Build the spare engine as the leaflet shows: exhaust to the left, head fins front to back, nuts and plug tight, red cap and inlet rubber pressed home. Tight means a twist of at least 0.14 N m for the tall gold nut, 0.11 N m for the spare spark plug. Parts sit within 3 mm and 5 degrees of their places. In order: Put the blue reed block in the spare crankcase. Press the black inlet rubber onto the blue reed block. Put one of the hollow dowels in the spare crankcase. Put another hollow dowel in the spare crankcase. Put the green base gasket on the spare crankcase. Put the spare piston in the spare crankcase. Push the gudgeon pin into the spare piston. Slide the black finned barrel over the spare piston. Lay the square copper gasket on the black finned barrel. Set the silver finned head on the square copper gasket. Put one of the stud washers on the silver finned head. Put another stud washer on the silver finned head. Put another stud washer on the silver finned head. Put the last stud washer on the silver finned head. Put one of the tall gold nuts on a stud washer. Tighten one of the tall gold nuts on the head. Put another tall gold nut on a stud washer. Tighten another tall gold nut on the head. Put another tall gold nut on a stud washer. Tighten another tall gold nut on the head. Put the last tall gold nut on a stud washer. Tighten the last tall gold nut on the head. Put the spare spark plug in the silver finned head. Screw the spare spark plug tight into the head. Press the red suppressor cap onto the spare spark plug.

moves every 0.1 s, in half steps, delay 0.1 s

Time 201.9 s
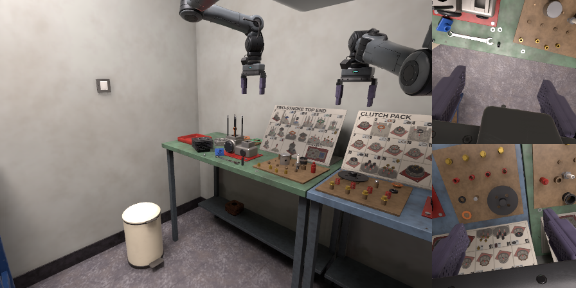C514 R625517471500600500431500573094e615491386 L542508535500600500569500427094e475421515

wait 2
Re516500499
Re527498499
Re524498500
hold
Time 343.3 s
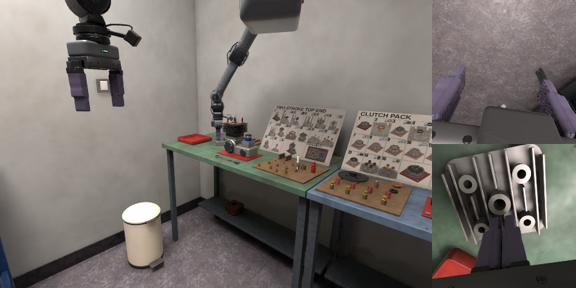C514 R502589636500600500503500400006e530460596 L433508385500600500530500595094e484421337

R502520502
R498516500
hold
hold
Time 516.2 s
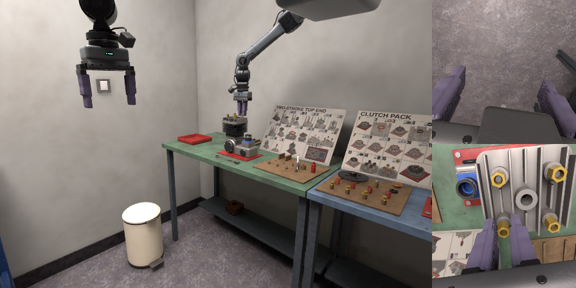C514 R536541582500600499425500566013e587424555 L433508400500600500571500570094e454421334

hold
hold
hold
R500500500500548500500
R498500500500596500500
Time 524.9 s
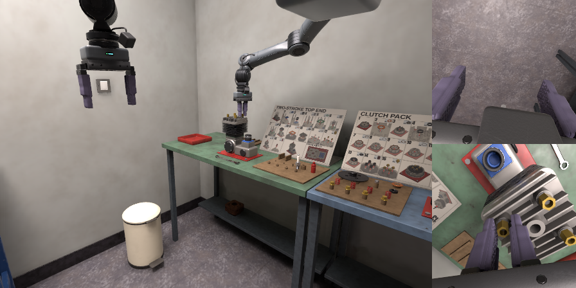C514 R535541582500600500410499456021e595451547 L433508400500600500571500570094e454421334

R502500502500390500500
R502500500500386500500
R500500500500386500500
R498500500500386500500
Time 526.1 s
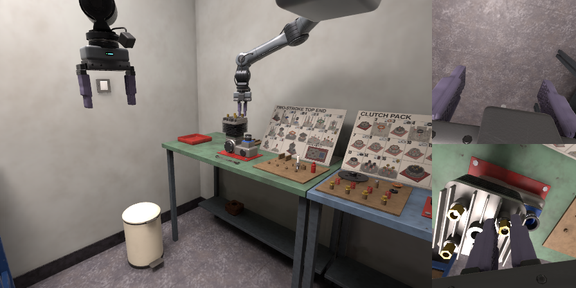C514 R535541582500600500600500493019e594438552 L433508400500600500571500570094e454421333

R500500500500386500500
R498500500500386500500
R500500500500386500500
R500500500500388500500
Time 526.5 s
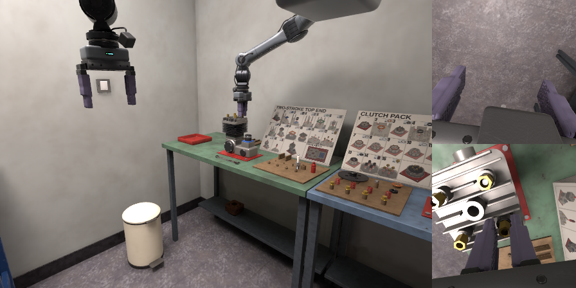C514 R535541582500600500568500573019e592434553 L432508400500600500571500570094e454421333

R500500500500388500500
R500498500500386500500
R500498500500386500500
R500500500500386500500e483472503
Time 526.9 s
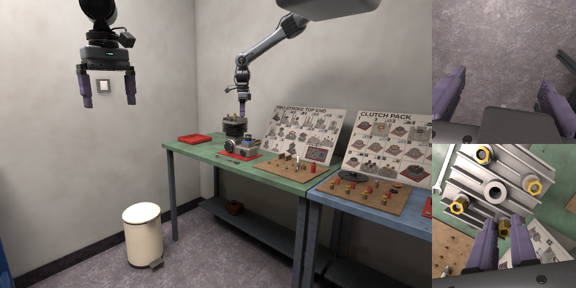C514 R535541582500600500488500599019e590429554 L433508400500600500571500570094e454421333

R500500500500386500500
R498500500500394502481
R500500500500436500500
R502500500500480500500
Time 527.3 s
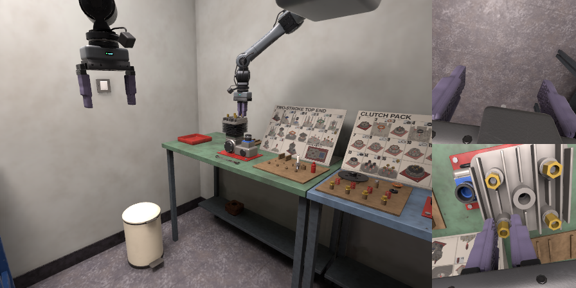C514 R535541582500600500425500567018e587424554 L433508400500600500571500570094e454421334

hold
hold
R500500500500500500500
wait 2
R500500500500546500500
R500500500500592500500
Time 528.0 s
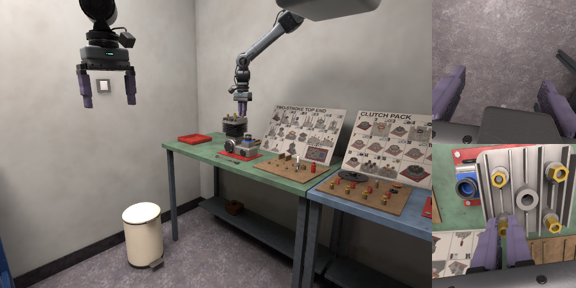C514 R535541582500600500428500569012e587425554 L433508400500600500571500570094e454421334

R500500500500608500500
R500500500500608500500
R500500500500606500500
R500500500500608500500
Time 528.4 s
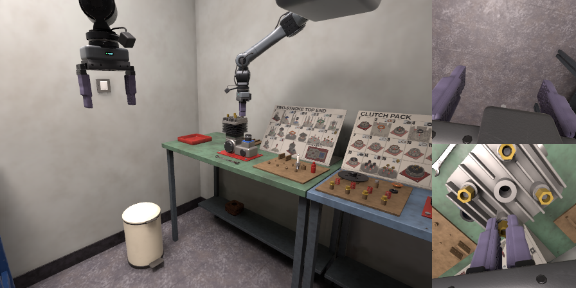C514 R535541582500600500502500600012e590431554 L433508400500600500571500570094e454421334

R500500500500608500500
R500500500500608502500
R500500500500606502500
R498500498500608500500
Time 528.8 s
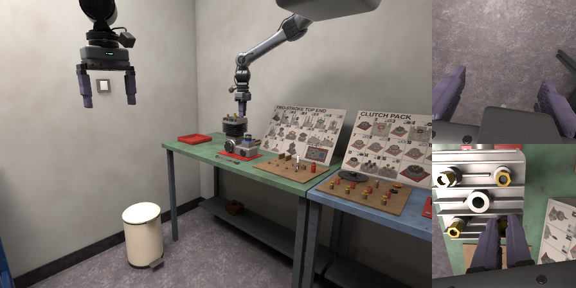C514 R535541582500600500575500566012e593436553 L433508400500600500571500570094e454421333

R498500498498608500500
R498500498498606500500
R498500498500606500500e503512496
R498500498500608500500
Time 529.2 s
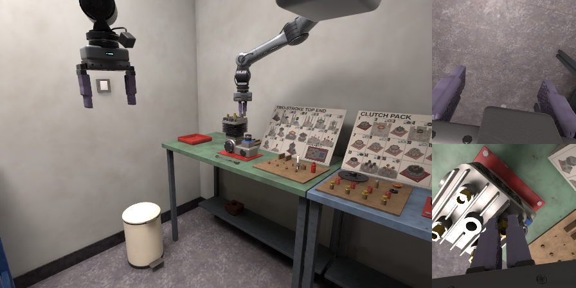C514 R536541582500600500599500488012e594440552 L433508400500600500571500570094e454421334

R498500498500608500500
R498500498500608502500
R498500498500606502500
R498500500498606500500
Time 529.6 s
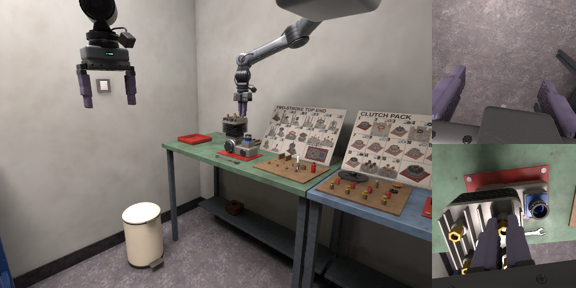C514 R536541582500600500558500419012e595444550 L433508400500600500571500570094e454421333

R496500499498608500500
R496500499500608502500
R498500500500608502500
R498500500500608500500
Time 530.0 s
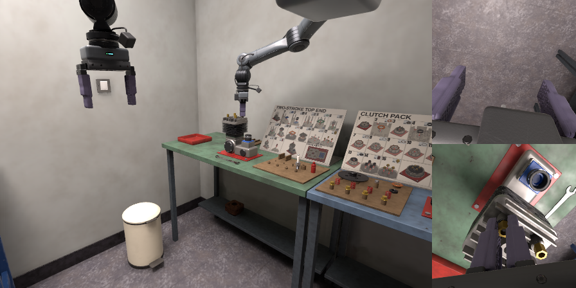C514 R536541582500600500479500402012e595448549 L433508400500600500571500570094e454421333

R498500500500608500500
R498500500500602500500
R498500500500562500500
R498502500500520500500
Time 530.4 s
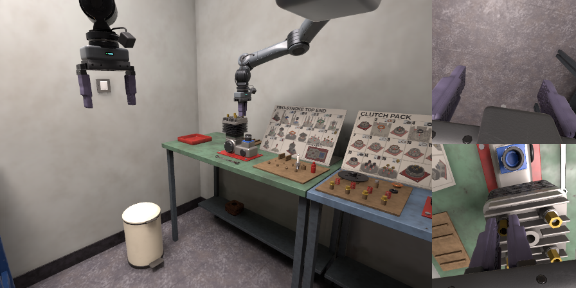C514 R536541582500600500418500443014e595451547 L433508400500600500571500570094e454421333

R498502498500504502500
hold
hold
R500502498500500500515
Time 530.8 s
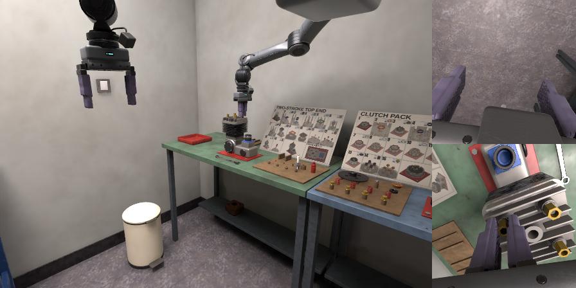C514 R536541582500600500415500447014e595451547 L433508400500600500571500570094e454421334

R500502498500500500505
hold
hold
hold
R500498502
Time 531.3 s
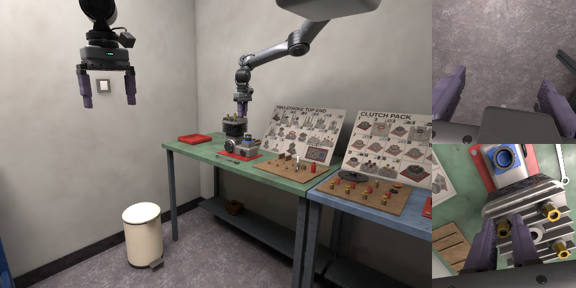C514 R535541582500600500415500447019e596451547 L433508400500600500571500570094e454421333

hold
hold
hold
R500480500e503484509
R503464494500496500516e516474515
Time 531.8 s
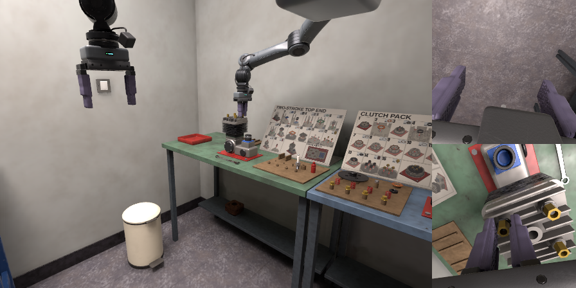C514 R535540582500600500415500447019e596450548 L433508399500600500571500570094e454421334

R528470468500484500500e554476518
R557490431500472500500e586474519
R570516415498468500500e589472514
R568532414498468500500
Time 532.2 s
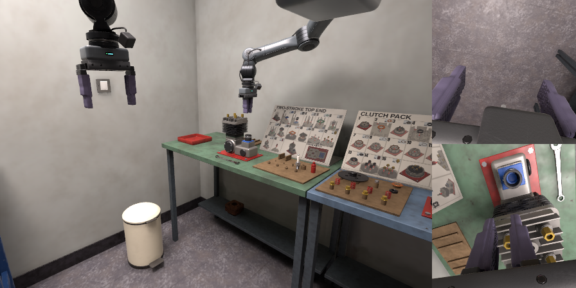C514 R546537570500600500426500433032e611444551 L433508400500600500571500570094e454421334

R564542414498468500500
R564546416498468500500
R565546420500468500500
R565546420500468502500
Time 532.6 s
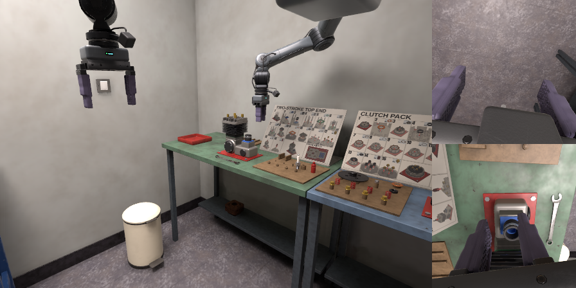C514 R560547551500600500445500416035e626446548 L432508400500600500571500570094e454421333

R563546420500468502500
R563546420500468500500
R563546420500468500500
R563546420500468500500
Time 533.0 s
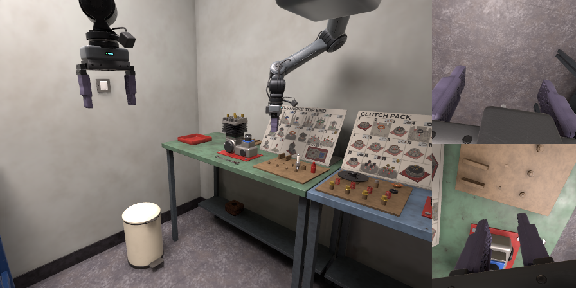C514 R574557533500600500468500405035e637447544 L432508400500600500571500570094e454421333

R565546420500468500500
R563546420500468500500
R562544422500468500500
R557540429500470502500
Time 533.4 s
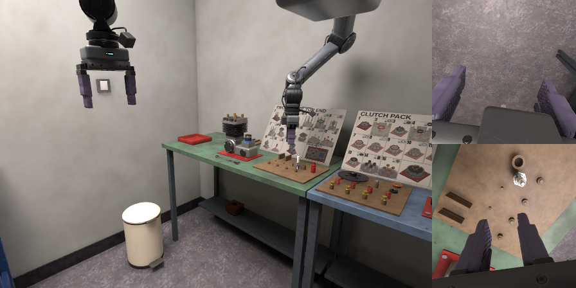C514 R588567515500600500492500400035e644450540 L433508400500600500571500570094e454421334

R536524456500482500500
R513508484
R500502498
hold
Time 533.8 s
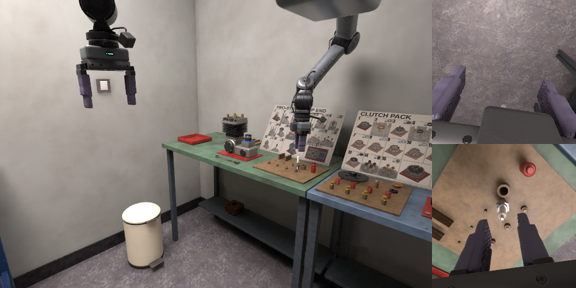C514 R593571509500600500500500400035e645451538 L432508400500600500571500570094e454421334

hold
hold
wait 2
R498526502500502500500e486512500
R497554504500506500500e477528494
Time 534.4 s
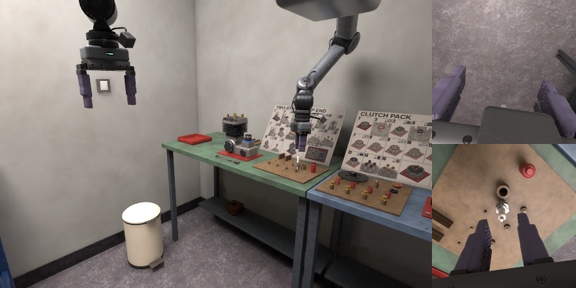C514 R593571509500600500500500400035e644452538 L433508400500600500571500570094e454421334

R495564503500506502500e477536490
R498560502500506502500
R500540502500504500500
R500522502
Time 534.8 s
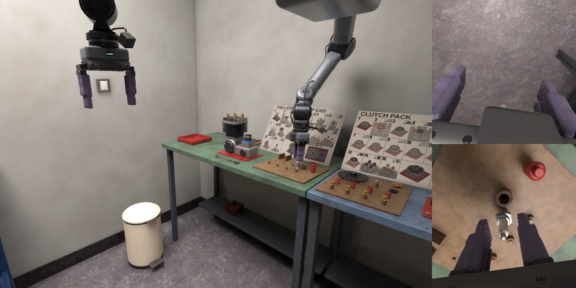C514 R593585510500600500495500400035e640459535 L433508400500600500571500570094e454421333

R500516502
R500514500
hold
R500502500
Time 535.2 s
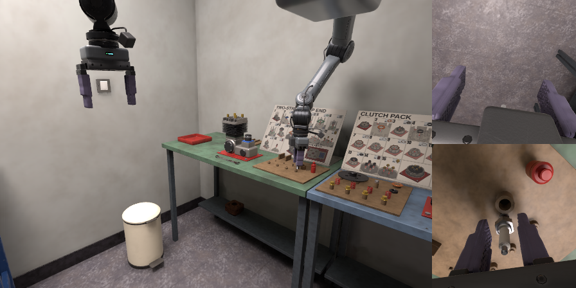C514 R593588510500600500495500400035e639461534 L433508400500600500571500570094e454421333

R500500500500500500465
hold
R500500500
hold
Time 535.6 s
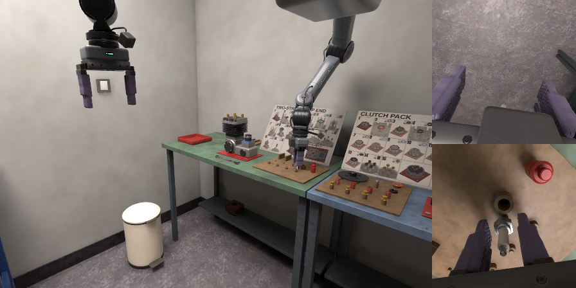C514 R593588510500600500495500400025e639461534 L433508400500600500571500570094e454421333

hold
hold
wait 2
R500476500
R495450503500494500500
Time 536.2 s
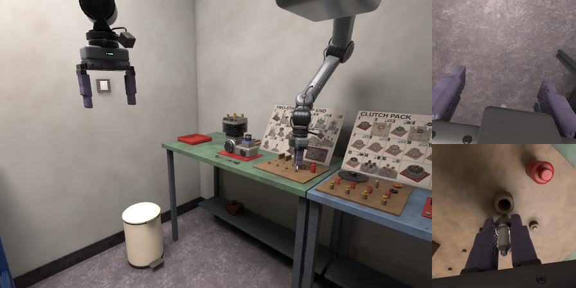C514 R593586510500600500495500400020e640460535 L432508400500600500571500570094e454421333

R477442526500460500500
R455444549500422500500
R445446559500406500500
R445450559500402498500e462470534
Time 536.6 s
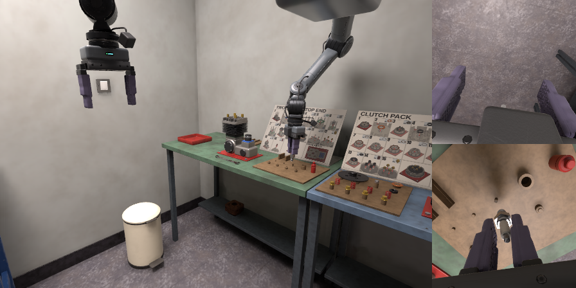C514 R584573519499600500544500410010e638452541 L432508400500600500571500570094e454421333

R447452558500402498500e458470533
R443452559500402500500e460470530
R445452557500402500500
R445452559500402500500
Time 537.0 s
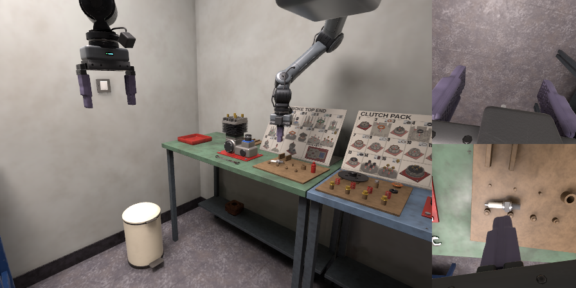C514 R572562532500600500594500466000e629445548 L433508400500600500571500570094e454421334

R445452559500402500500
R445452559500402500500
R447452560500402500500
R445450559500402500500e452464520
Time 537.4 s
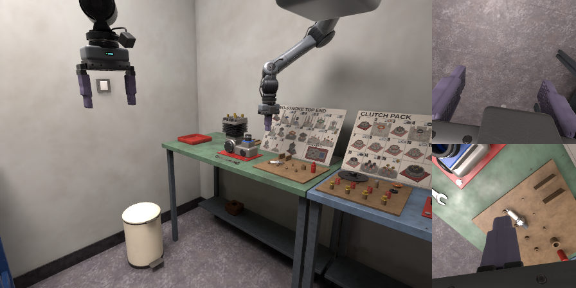C514 R560552545500600499592501540000e621439552 L433508400500600500571500570094e454421334

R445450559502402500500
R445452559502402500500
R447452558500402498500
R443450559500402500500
